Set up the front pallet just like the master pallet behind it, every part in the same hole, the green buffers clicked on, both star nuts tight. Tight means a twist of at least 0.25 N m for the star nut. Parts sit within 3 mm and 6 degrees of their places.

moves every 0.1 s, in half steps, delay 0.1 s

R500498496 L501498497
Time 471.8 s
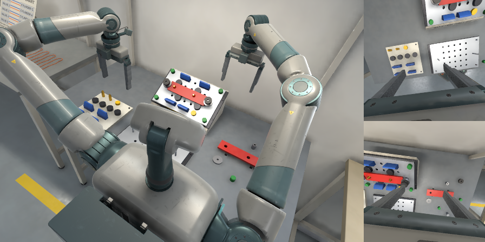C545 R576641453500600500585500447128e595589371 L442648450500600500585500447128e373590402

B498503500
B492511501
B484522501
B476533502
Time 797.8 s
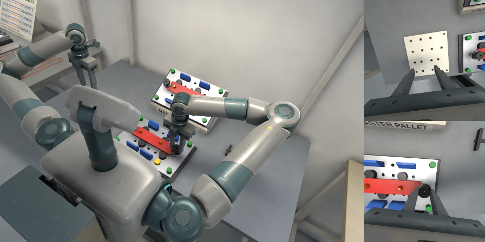C545 R514697400500600500575500434037e592616373 L403672466500600500586500449066e333640433

R498500496501642502500
R498500496501642502500
R498500496500642500500e491470495
R498500496502644499500
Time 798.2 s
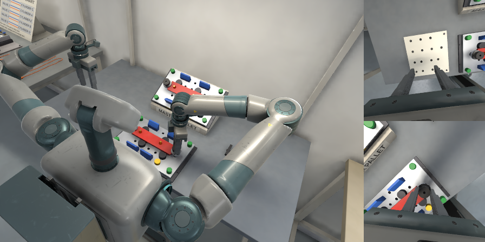C545 R514697400500600500506500400037e591611372 L403672466500600500586500449066e333639432

R498500496502644499500e487462495
R498500496502644499500
R498500496502644499500e484460494
R498500496502642499500
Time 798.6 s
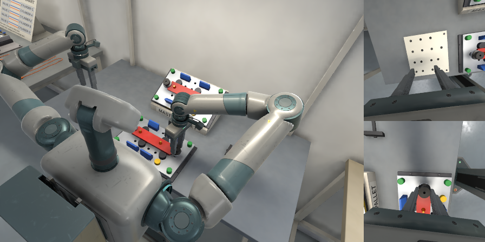C545 R514698400500600500425500434037e589604370 L403672466500600500586500449066e333639432

R498500496500642500500
R498500496500642500500e478458494
R498500496500644500500
R498500496500644500500
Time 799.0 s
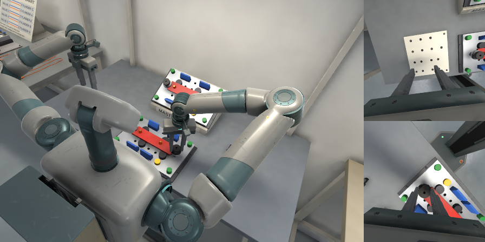C545 R513698400500600500400500507037e586598369 L403672466500600500586500449066e333639432

R498500496500644500500
R498500496500642500500e469454494
R500500496500642500500
R500500496500642500500
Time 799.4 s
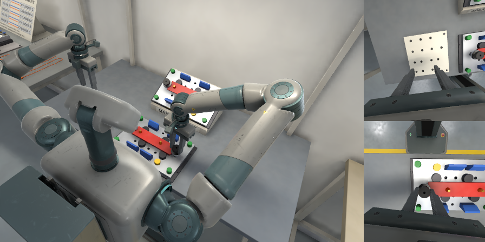C545 R513698400500600500428500570037e583593368 L403672466500600500586500449066e333639432

R500500496500636500500
R500500496500600500500
hold
hold
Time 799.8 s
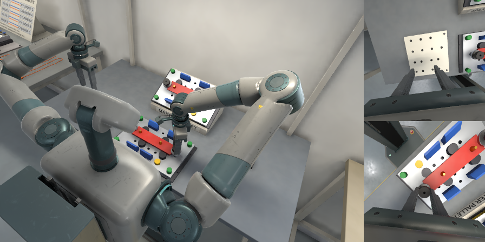C545 R513698400500600500488500599037e578585367 L402672466500600500586500449066e333639433

hold
hold
hold
R500498496500500500512
hold
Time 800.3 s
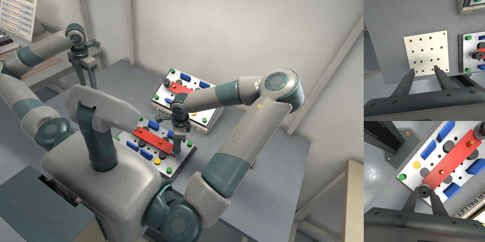C545 R513698400500600500493500600037e577584366 L402672466500600500586500449066e333639433

hold
hold
R501500497500476500500
R501500497500434500500e514522507
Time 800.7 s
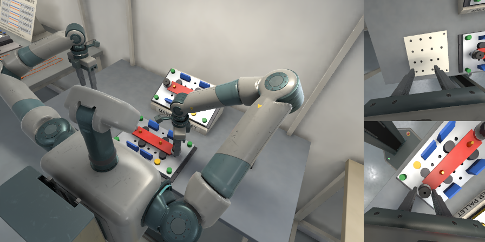C545 R513698400500600500493500600049e577584366 L402672466500600500586500449066e333639433

R501500497500394500500
R501498497500370500500
R501498497500362500500
R501498497500358500500e527548512
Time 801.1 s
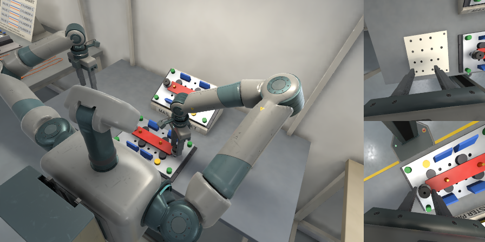C545 R513698400500600500449500586049e580589367 L402672466500600500586500449066e333639433

R502500499500358500500
R499500498500358500500
R499500498500358500500e522544510
R501498497502358499500
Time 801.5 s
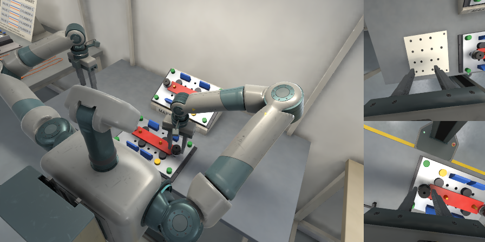C545 R513698400500600500403500524049e585597369 L402672466500600500586500449066e333639432

R501498497500358500500
R501498497500358500500e518540507
R501500497500358500500
R501500497500358500500
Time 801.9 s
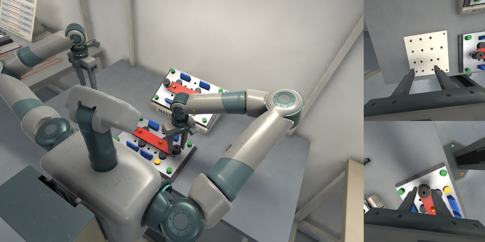C545 R513698400500600500415500447049e588603370 L402672466500600500586500449066e333640433

R498500496500358500500e515540509
R501500497500358500500
R501498497500358500500e509532507
R501500497500358500500
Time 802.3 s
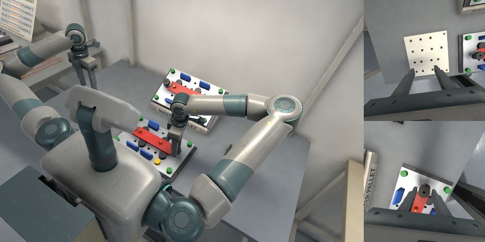C545 R513698400500600500489500401049e591611372 L402672466500600500586500449066e333639433

R501498497500358500500
R501500497500358500500e508536508
R501498497500358500500
R501498497500358500500e505530507
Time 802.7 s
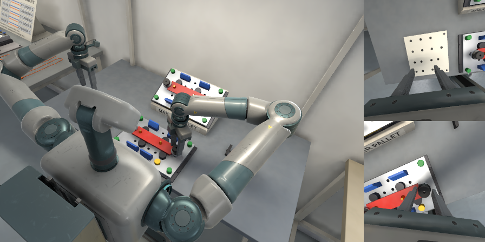C545 R513698400500600500556500417049e592615372 L402672466500600500586500449066e333639432

R499498498500358500500
R499500498500358500500e503530507
R499500498500358500500
R501500497500358500500e502526506
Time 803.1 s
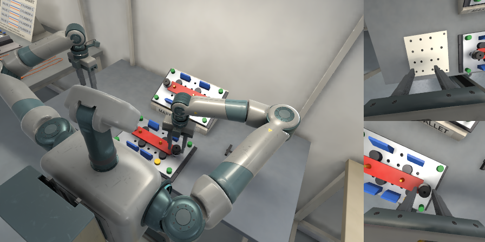C545 R513698400500600500600500492049e594621373 L402672466500600500586500449066e333639432

R501498497502360499500
R501498497502360499500
R500498496502382499500
R500498496500424500500
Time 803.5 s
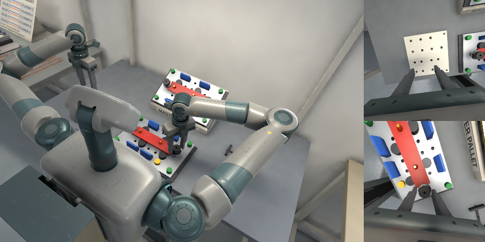C545 R513698400500600500576500565049e594626374 L402672466500600500586500449066e333639432

hold
hold
R501498497500498500460
R499498498500500500460
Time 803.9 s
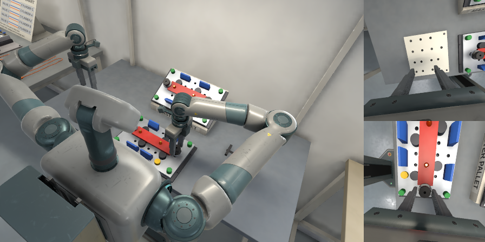C545 R513698400500600500558500581049e594627374 L402672466500600500586500449066e333639432

R499500498500500500460
R498500496500500500490
R498500496500500500490
R498500496500500500490
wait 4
R498500496500544500500e497486499
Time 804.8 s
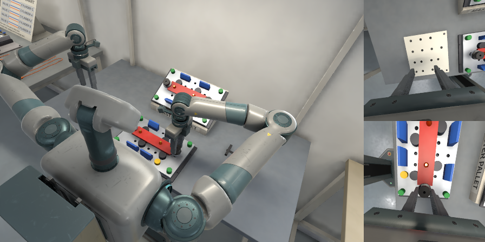C545 R514698400500600500558500581037e594627374 L403672466500600500586500449066e333639432

R498500496500590500500
R498500496500626500500
R498500496500638500500e496472495
R498500496500642500500
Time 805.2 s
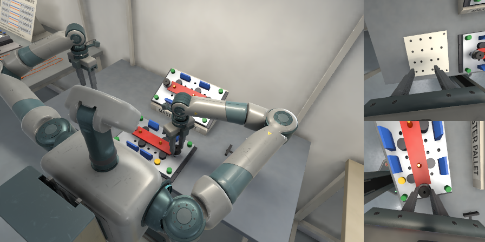C545 R514698400500600500588500547037e594623374 L403672466500600500586500449066e333640432

R498500496500642500500
R498500496500644500500
R498500496500644500500e492470497
R498500496500644500500
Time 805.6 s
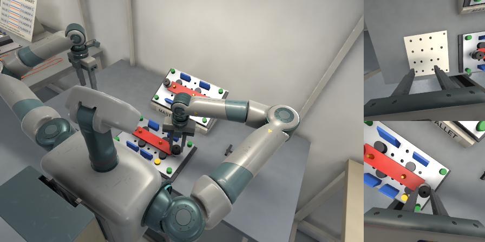C545 R513698400500600500595500469037e593619373 L402672466500600500586500449066e333640433

R500500496500642500500
R500500496500642500500e491466495
R500500496500642500500
R500500496500642500500
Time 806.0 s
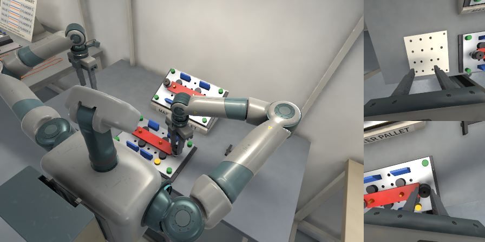C545 R513698400500600500553500415037e592615372 L402672466500600500586500449066e333640433

R500500496500642500500
R500500496500642500500e489468496
R500500496500642500500
R500500496500644500500
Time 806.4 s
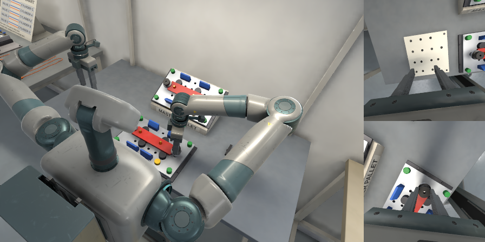C545 R513698400500600500467500406037e590608371 L402672466500600500586500449066e333639432

R500500496500644500500e484464494
R500500496500642500500
R500500496500642500500
R500500496500642500500e481462495
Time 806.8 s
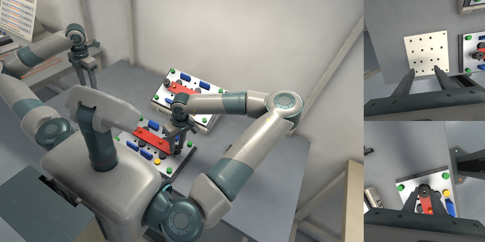C545 R513698400500600500409500459037e588602370 L402673466500600500586500449066e333640433

R499500494500642500500
R499500494500642500500e476458495
R499500494500642500500
R499500494500642500500e471454493
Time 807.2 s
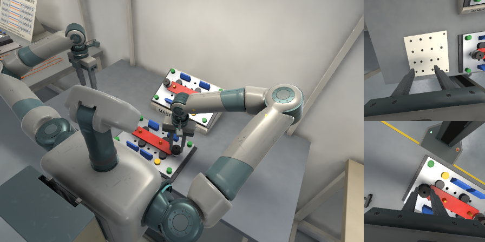C545 R514698400500600500407500536037e584595369 L403672466500600500586500449066e333639432

R499500494500642500500
R498500494500642500500
R498500494500636500500
R498500496500598500500
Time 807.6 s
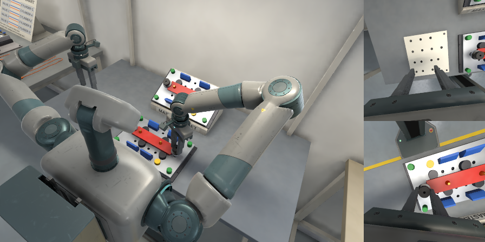C545 R514698400500600500461500592037e579588367 L403672466500600500586500449066e333640433

R498500496500556500500
hold
hold
hold
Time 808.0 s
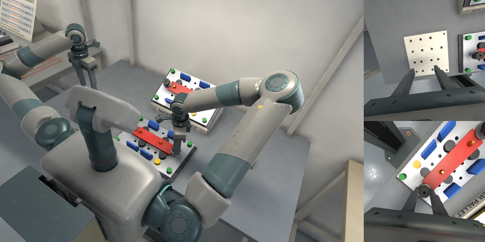C545 R514698400500600500494500600037e578585367 L403672466500600500586500449066e333640433

hold
R501498497
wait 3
R501498497500500500512
hold
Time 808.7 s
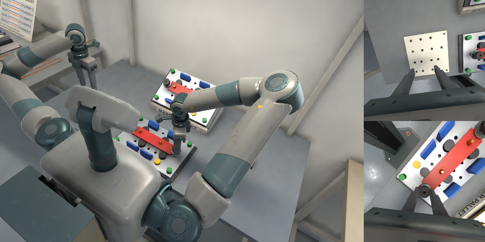C545 R514698400500600500494500600037e578586367 L402672466500600500586500449066e333640432

hold
hold
R499500498500482500500
R498500496500442500500
R498500496501400502500
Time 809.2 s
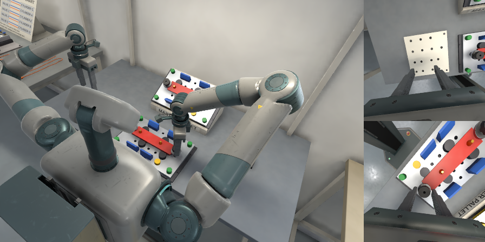C545 R514698400500600500493500600049e578586367 L402672466500600500586500449066e333640433

R500500496501372502500
R500498496500362500500e530546509
R501498497500358500500
R498498496500358500500
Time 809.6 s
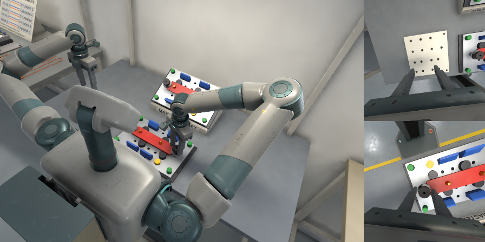C545 R513698400500600500436500577049e583593368 L403672466500600500586500449066e333640433

R499500498500358500500e522542510
R501500497500358500500
R501500497500358500500
R501498497501358502500e518540507
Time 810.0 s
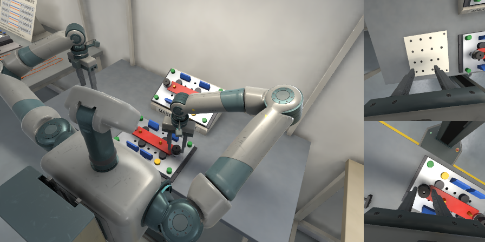C545 R513698400500600500400500508049e586599370 L402672466500600500586500449066e333640433

R501498497501358502500
R501498497501358502500
R500500496500358500500e512536508
R501500497500358500500
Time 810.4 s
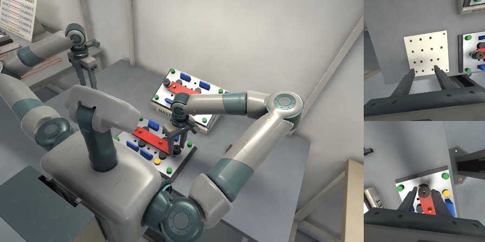C545 R513698400500600500432500427049e590607371 L402672466500600500586500449066e333639432

R501500497502358499500
R501498497500358500500
R501498497500358500500e509534507
R501498497500358500500
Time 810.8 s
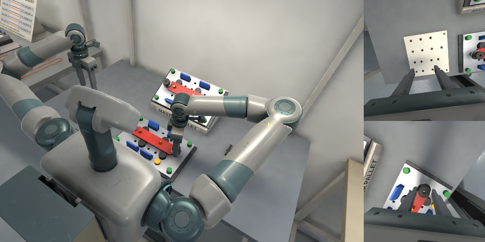C545 R513698400500600500505500400049e592613372 L402672466500600500586500449066e333640433

R499500498500358500500
R498500496500358500500e506532508
R501500497500358500500
R501498497500358500500e504524505
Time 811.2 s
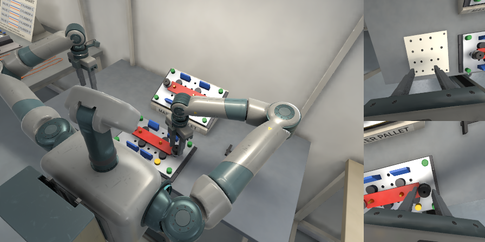C545 R513698400500600500575500434049e593618373 L402672466500600500586500449066e333639433

R501498497500358500500
R501498497502358499500
R501500497502358499500e503532507
R501500497500356500500
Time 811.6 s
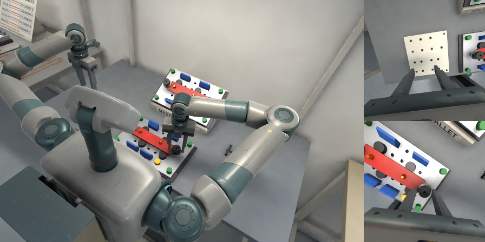C545 R513698400500600500600500508049e594623374 L402672466500600500586500449066e333640433

R501500497500356500500e501526506
R499498498500374500500
R499498498500416500500
hold
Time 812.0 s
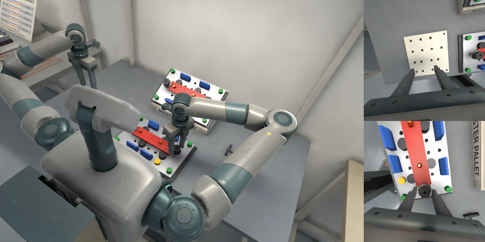C545 R513698400500600500566500575049e594627374 L402672466500600500586500449066e333640432

hold
R501498497502496499460
R501498497502498499460
R500498496500500500490
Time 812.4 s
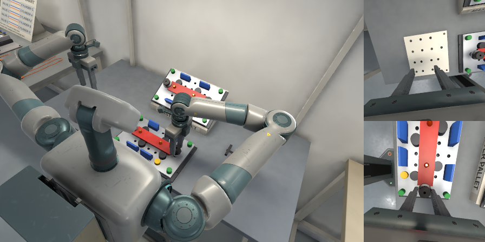C545 R513698400500600500558500582038e594627375 L402672466500600500586500449066e333639432

R500498496500500500490
R500498496500500500490
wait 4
R500498496500546500500
R500498496500592500500e497480497
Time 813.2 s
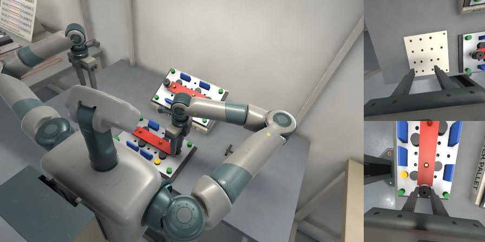C545 R513698400500600500558500582038e594627374 L402672466500600500586500449066e333639432

R500498496500628500500
R500498496500640500500
R500498496500644500500e496472495
R500498496500646500500
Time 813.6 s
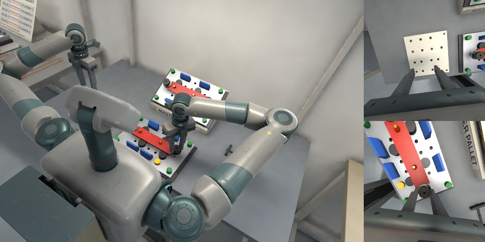C545 R513698400500600500596500528038e594623374 L402672466500600500586500449066e333640433

R500498496500646500500
R500498496500646500500e492470497
R500498496500644500500
R500498496500644500500
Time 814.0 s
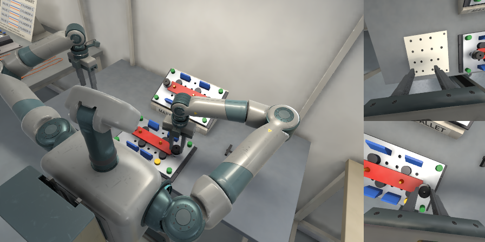C545 R514698400500600500586500449038e593618373 L403672466500600500586500449066e333640433

R498498496500644500500e492470497
R498498496500646500500
R498498496500646500500e489464496
R498498496500646500500
